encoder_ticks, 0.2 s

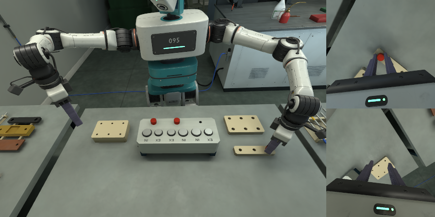R joints 131 72 -118 97 -77 100 -102, 420 -432 228, 0 0 -100, -82 -57 0, 55. L joints 84 50 -93 74 -92 81 -115, 542 360 35, 0 0 -100, 65 -76 0, 25. Torso joints 341. Base. Camera 858 -93 664, -71 1 -71, 9 99 -7
3534,2868,708,3154,1172,3181,890,55,3000,2612,986,2889,1003,2971,745,25,341,0,0,2048

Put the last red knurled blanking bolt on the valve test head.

3534,2869,708,3155,1172,3181,890,56,3009,2616,990,2898,1006,2984,755,0,341,0,0,2048
